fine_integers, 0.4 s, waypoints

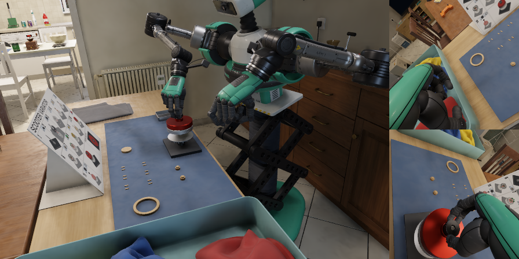R 424 5 156, -1 0 -100, 81 58 -1, 22, tips 11 29 123, 24 65 125, 7 67 125, -10 40 59, -21 40 54. L 489 399 260, 0 0 -100, -94 34 0, 20, tips 17 -22 106, 17 -71 108, 6 -44 74, -10 -40 66, -21 -39 59. Base. Camera 913 921 572, -47 -78 -43, -84 54 -6
42448,491,15588,-14353,-27820,71,2172,1072,2932,12332,2446,6502,12460,723,6706,12456,-955,4024,5919,-2085,4001,5381,48872,39868,26001,-18039,25720,26,1994,1677,-2241,10615,1697,-7104,10789,641,-4365,7395,-964,-3991,6609,-2145,-3926,5936,0,0,0

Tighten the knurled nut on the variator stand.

42609,685,15646,-22631,-21699,78,762,2236,6379,10727,2169,4771,11864,580,4913,11727,-1003,4158,5645,-2103,4068,5215,48860,39935,25987,-18094,25542,4,1995,1672,-2232,10614,1699,-7109,10785,642,-4326,7342,-964,-3991,6615,-2127,-3935,5938,34,-15,0
